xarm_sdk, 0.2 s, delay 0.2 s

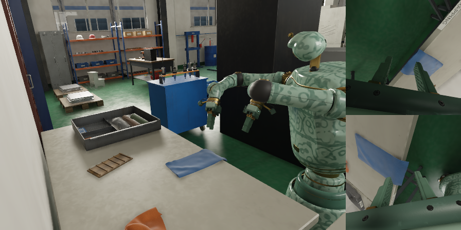R 582 -83 103, 21 52 -83, -34 -75 -56, 46. L 410 -20 104, 42 30 -86, 42 77 48, 46. Base. Camera 699 1060 570, 7 -94 -32, -100 -5 -7
right.set_servo_cartesian([581.9, -83.4, 103.4, -145.9, 1.3, -23.6])
right.set_gripper_position(355)
left.set_servo_cartesian([409.6, -20.1, 103.7, 150.8, 11.4, 144.9])
left.set_gripper_position(355)
base.move(0.0, 0.0, 0.0)

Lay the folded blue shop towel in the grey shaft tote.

right.set_servo_cartesian([578.1, -79.2, 91.5, -136.7, 0.1, -25.9])
left.set_servo_cartesian([422.2, -5.2, 92.0, 139.9, 12.1, 137.1])
